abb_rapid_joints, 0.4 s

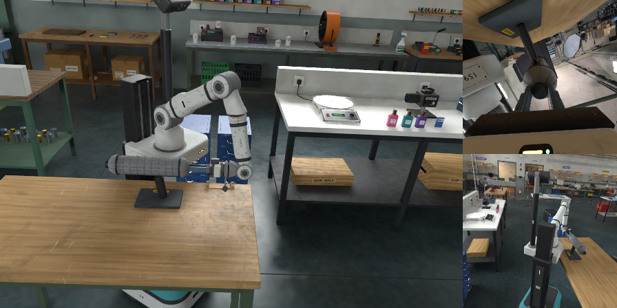R joints 4 51 116 -38 100 8, 323 -154 174, -84 -54 0, 52 -81 28, 32. Torso joints 613. Base. Camera 1143 -1205 948, -45 76 -47, 84 54 5
MoveAbsJ [4.3,50.8,116.5,-37.5,100.2,8.4], vmax, fine, tool0;
g_MoveTo 32.3;
Set_torso [613.2];
Set_base [0.0,0.0,0.0];

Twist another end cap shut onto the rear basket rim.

MoveAbsJ [4.4,50.6,116.5,-37.7,100.1,17.3], vmax, fine, tool0;
g_MoveTo 0.2;
Set_base [0.2,0.0,0.0];
